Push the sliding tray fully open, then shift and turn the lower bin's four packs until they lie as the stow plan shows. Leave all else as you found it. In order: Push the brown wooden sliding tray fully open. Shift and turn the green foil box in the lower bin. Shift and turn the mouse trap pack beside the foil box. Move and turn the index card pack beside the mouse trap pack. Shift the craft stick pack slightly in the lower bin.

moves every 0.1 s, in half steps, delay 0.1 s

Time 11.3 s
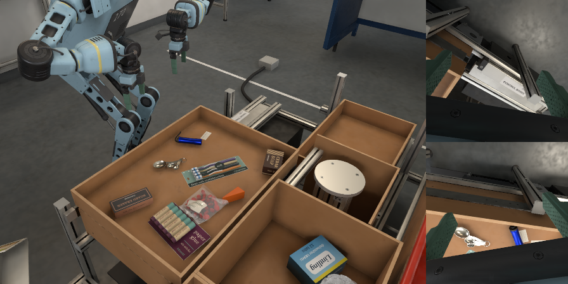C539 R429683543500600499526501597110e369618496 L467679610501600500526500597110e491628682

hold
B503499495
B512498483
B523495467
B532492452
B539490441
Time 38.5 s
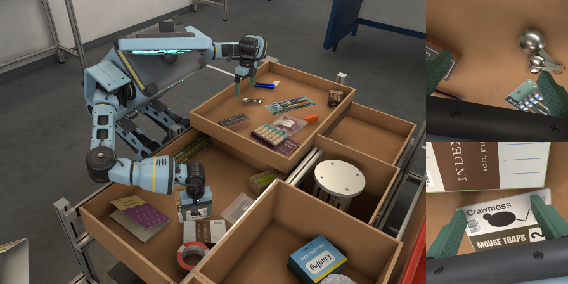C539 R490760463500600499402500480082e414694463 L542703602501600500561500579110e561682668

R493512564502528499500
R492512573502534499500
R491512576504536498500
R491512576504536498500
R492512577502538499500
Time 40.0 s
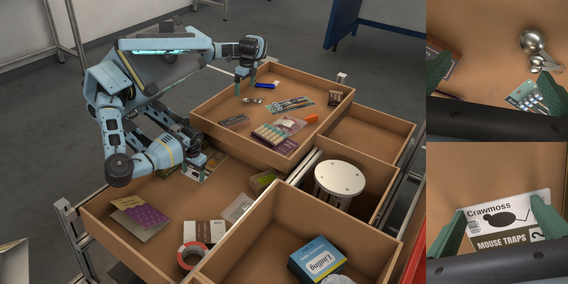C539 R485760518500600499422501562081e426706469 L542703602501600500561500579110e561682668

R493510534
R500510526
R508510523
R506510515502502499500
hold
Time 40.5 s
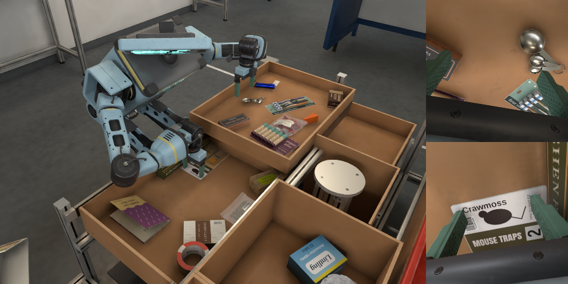C539 R485760523500600499422501563082e429708471 L542703601501600500561500579110e561682668

hold
R502488504
R503466497502500499500e502478490
R504450483500502500500
R505448470500506500528
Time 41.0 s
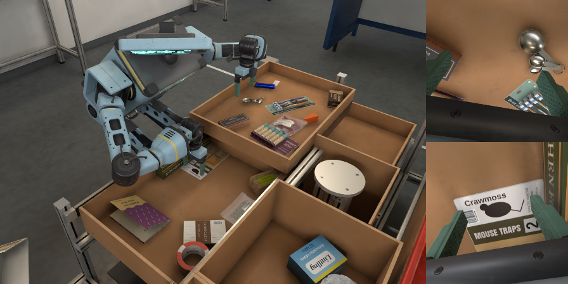C539 R486754522500600499423500563082e430704470 L543704602501600500561500579110e561682668

R509466450500514500500
R516486430500520500500
R519498416502526499500
R521500406500528500500
R522500404500528500500
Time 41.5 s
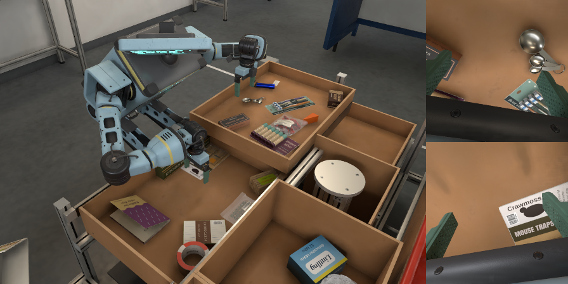C539 R490749502500600500437500578110e422700466 L542703601501600500561500579110e561682668

R522500404500530500500e481482491
R522500404500530500500
R522500404500528500500
R523502406500528500500
R523500406500530500500
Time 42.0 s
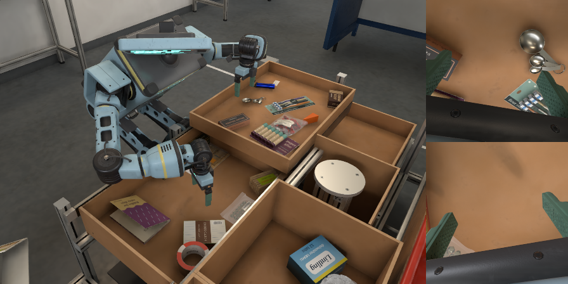C539 R496749475500600501461499592110e420697465 L542703601501600500561500579110e561682668

R523500406497530499500
R522500404497528499500
R522500408500528500500
R520500415500526500500
R517502432498520501500
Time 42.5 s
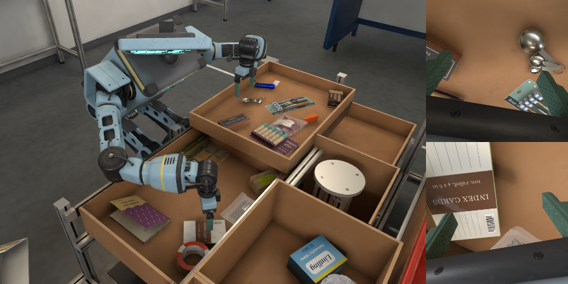C539 R501749449500600501487499599110e426695466 L542703601501600500561500579110e561682668

R512502451497514499500e523488503
R507500475499508498500
hold
hold
hold
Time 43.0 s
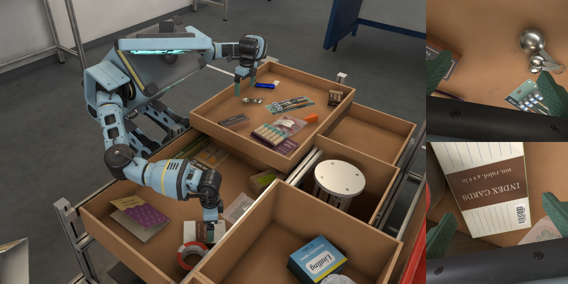C539 R502749443500600500494500600110e429693466 L542703601501600500561500579110e561682668

R502514495
R502526490
R501534493
R500534496
R500532500
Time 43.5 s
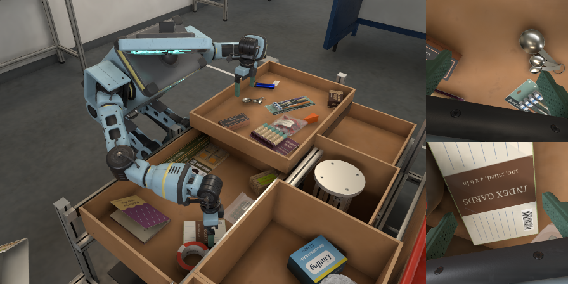C539 R503756441500600500494500600110e431696468 L542703601501600500561500579110e561682668

R500526500
R500514500
hold
hold
R500500500500500500477
hold
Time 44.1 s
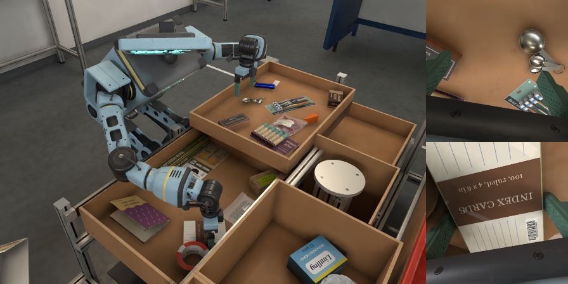C539 R503759441500600500494500600109e431698468 L542703601501600500561500579110e561682668

hold
hold
R500492500
R500478500
R502472499
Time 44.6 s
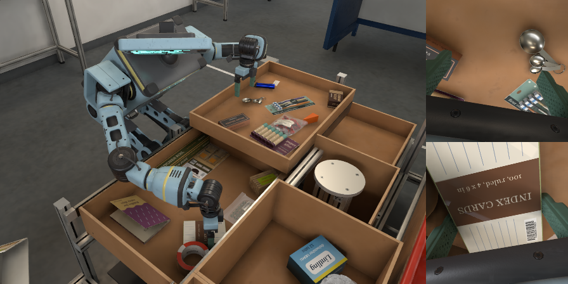C539 R503758441500600500494500600101e431697468 L543704601501600500561500579110e561682668

R500482500
hold
R500496500
hold
hold
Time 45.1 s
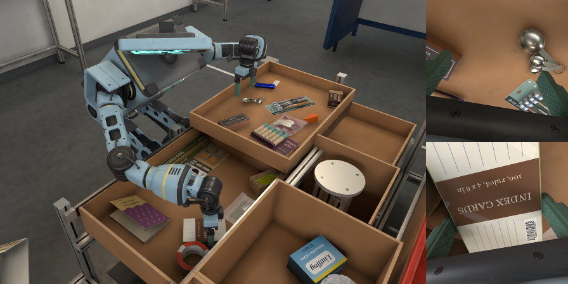C539 R503755441500600500494500600101e431696467 L542704601501600500561500579110e561682668

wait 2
R492498523498506501500
R483498546498516501500
R476498567501524502500e459506489
R472498582503528501500e459504489
R470498589501530502500
